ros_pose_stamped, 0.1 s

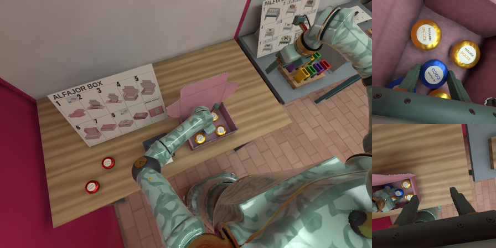R 463 -258 1141, 21 0 -98, 0 -100 0, 66. L 436 -2 828, 6 -29 -96, -98 -21 0, 55. Base. Camera 212 239 1636, 32 -17 -93, -39 -92 3
right_pose: {position: {x: 0.4626, y: -0.2580, z: 1.1411}, orientation: {x: -0.994, y: -0.002, z: -0.106, w: 0.000}}
right_gripper: {position: 0.0657}
left_pose: {position: {x: 0.4362, y: -0.0017, z: 0.8283}, orientation: {x: 0.771, y: -0.620, z: 0.115, w: 0.093}}
left_gripper: {position: 0.0548}
base: {forward: 0.0000, left: 0.0000, turn_left: 0.000}

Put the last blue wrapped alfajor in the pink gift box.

right_pose: {position: {x: 0.4624, y: -0.2580, z: 1.1411}, orientation: {x: -0.994, y: -0.002, z: -0.106, w: 0.000}}
left_pose: {position: {x: 0.4361, y: -0.0019, z: 0.8240}, orientation: {x: 0.771, y: -0.620, z: 0.116, w: 0.093}}
left_gripper: {position: 0.0512}
base: {forward: 0.0001, left: -0.0002, turn_left: 0.000}
